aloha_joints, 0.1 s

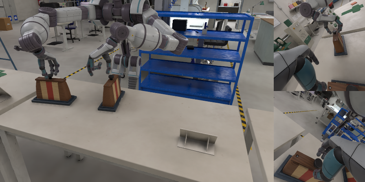R joints 105 18 -104 53 117 -111 -150, 765 -144 182, 0 1 -100, -100 -10 0, 49, tips 21 23 153, 34 92 154, 9 93 154. L joints 75 48 -52 98 77 -70 -9, 745 196 235, 0 0 -100, -66 76 0, 46, tips 21 -13 152, 22 -103 153, 9 -54 92. Torso joints 530. Base. Camera 1639 749 627, -84 -31 -44, -35 94 1
[1.310, 0.844, -0.903, 1.716, 1.352, -1.218, -0.149, 0.38, 0.021, -0.013, 0.152, 0.022, -0.103, 0.153, 0.009, -0.054, 0.092, 1.839, 0.316, -1.817, 0.929, 2.044, -1.942, -2.613, 0.41, 0.021, 0.023, 0.153, 0.034, 0.092, 0.154, 0.009, 0.093, 0.154, 0.530, 0.000, 0.000, 0.000]

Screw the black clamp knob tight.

[1.310, 0.844, -0.903, 1.717, 1.351, -1.218, -0.149, 0.38, 0.021, -0.012, 0.152, 0.022, -0.103, 0.153, 0.009, -0.054, 0.092, 1.840, 0.318, -1.817, 0.932, 2.044, -1.939, -2.597, 0.37, 0.021, 0.027, 0.153, 0.034, 0.089, 0.154, 0.009, 0.089, 0.154, 0.530, 0.000, 0.000, 0.000]
